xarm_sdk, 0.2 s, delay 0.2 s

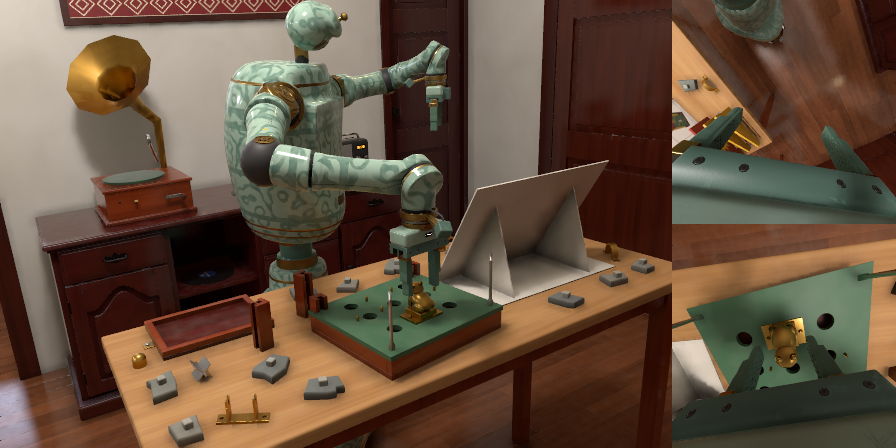R 443 -496 117, 1 0 -100, -62 -78 0, 60. L 389 322 321, 0 0 -100, 0 100 0, 110. Base. Camera 585 -1520 555, -27 92 -29, 96 27 -6
right.set_servo_cartesian([442.5, -496.1, 117.3, -179.8, -0.4, -38.3])
right.set_gripper_position(461)
left.set_servo_cartesian([389.0, 321.7, 321.0, 180.0, 0.0, -180.0])
left.set_gripper_position(850)
base.move(0.0, 0.0, 0.0)

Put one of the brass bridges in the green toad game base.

right.set_servo_cartesian([443.0, -480.6, 173.3, -180.1, -0.2, -35.8])
right.set_gripper_position(322)
left.set_servo_cartesian([389.1, 321.6, 321.0, 180.0, 0.0, -180.0])
base.move(-0.1, 0.0, 0.0)
